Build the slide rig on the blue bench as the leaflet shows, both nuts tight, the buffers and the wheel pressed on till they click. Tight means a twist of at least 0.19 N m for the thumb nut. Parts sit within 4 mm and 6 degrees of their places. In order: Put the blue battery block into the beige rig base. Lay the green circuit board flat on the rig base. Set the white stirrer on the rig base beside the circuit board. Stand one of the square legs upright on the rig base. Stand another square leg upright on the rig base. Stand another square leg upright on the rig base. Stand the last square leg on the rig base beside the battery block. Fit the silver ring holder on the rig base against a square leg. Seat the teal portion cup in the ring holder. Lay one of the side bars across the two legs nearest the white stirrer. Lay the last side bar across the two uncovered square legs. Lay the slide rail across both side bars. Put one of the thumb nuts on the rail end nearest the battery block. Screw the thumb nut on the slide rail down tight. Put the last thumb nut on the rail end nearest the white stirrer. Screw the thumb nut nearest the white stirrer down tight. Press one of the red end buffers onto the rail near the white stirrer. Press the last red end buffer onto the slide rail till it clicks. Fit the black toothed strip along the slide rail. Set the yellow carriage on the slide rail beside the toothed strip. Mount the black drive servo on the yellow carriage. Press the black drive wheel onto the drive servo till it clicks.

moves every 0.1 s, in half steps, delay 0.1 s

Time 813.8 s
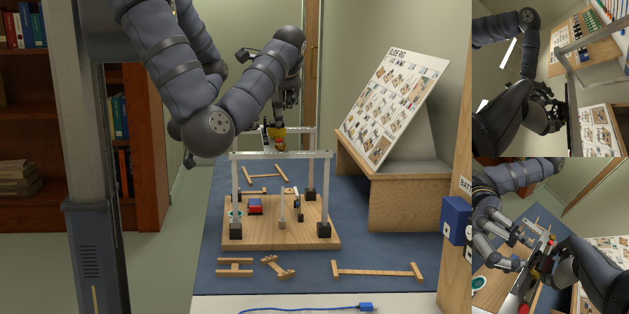C518 R524563528501600500501500600021t517522624i516570625m506545563r490543556l478541551e485548445 L507566527600500499501542591054t514487625i524419625m506419625r490460566l479461559e480544622

L481476523t501504500i500496500m500496500
L488470530t500504500
L493468533t500506500i500495500m500495500
L495470531t500504500
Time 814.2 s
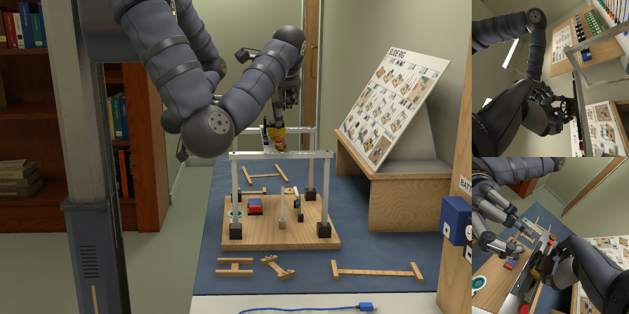C518 R524563528501600500501500600021t517522624i516570625m506545563r490543556l478541551e485548445 L503560533600501499501542591064t515493625i524414625m506413625r490460566l479461559e479540629

L495470531t500505500i500495500m500495500
L493470530t500504500i500496500m500496500
L492470528t500505500i500495500m500495500e499476527
L491470530t500504500i500496500m500496500
